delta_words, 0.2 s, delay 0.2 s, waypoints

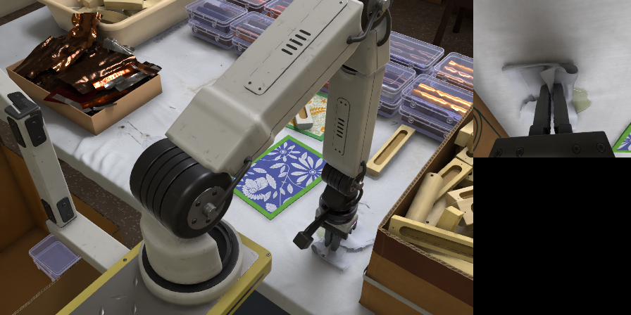R 169 814 631, 1 100 1, -78 0 63, 4. Camera 1580, -2 68 74, 100 2 0

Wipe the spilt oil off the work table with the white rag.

R left 3 down 4 near 4 tipaway 0 close 4
